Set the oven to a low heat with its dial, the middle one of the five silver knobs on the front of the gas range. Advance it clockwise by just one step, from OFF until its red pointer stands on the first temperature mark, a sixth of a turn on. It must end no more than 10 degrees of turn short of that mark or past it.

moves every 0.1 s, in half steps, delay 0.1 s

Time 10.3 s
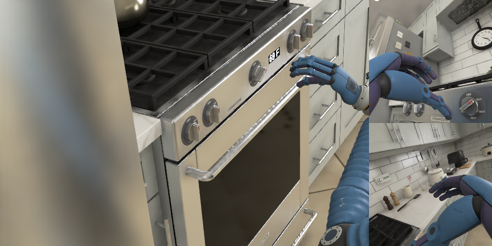C531 R623587621419537545539477589116t515473639i523611642m506611642r489611637e765540615 L559670595411507545527587540062t515497643i523421642m506420642r490419637e563704468

hold
hold
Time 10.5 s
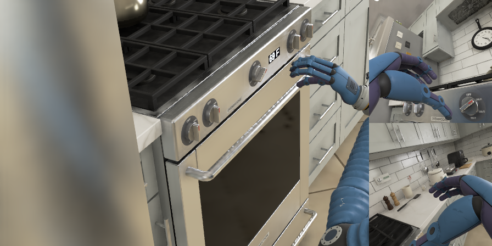C531 R623587621419537545539477589116t515473639i523611642m506611642r489611637e765540615 L559670595411507545527587540062t515497643i523421642m506420642r490419637e563704468

hold
hold
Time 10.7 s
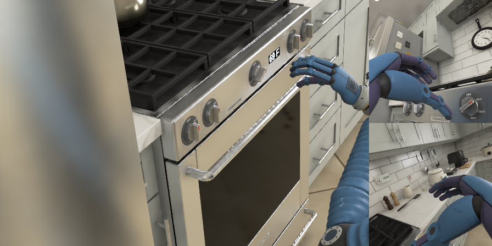C531 R623587621419537545539477589116t515473639i523611642m506611642r489611637e765540615 L559670595411507545527587540062t515497643i523421642m506420642r490419637e563704468

done
